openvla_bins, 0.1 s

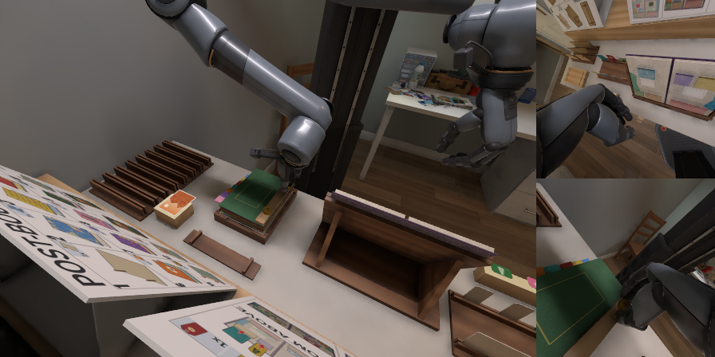R 47 12 671, -7 77 63, 14 -62 77, 28, tips 17 24 123, 26 69 124, 6 69 125, -13 40 66. L 366 -52 487, -19 41 89, -39 -87 32, 10, tips 17 -33 124, 25 -60 124, 6 -61 125, -14 -61 121. Base. Camera 513, 8 -77 -64

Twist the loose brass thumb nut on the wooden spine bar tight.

128 129 127 131 95 102 75 128 128 128 128 128 128 128 128 128 128 128 128 128 128 128 128 128 128 28 128 128 128 128 128 128 128 128 128 128 128 128 128 128 128
